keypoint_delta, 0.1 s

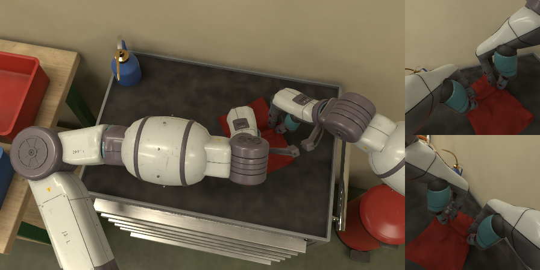R 194 964 410, -14 99 -4, -54 -4 84, 0, tips 22 45 154, 30 63 155, 5 63 153. L 111 963 374, 13 99 7, 23 4 -97, 0, tips 21 -46 153, 29 -64 155, 6 -63 153. Camera 1030, -1 93 37, 100 1 0

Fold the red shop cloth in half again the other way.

R501500500500500500500500500t504539482i498474487m502492495 L501499501498500499498500499t505463483i499527487m500510495
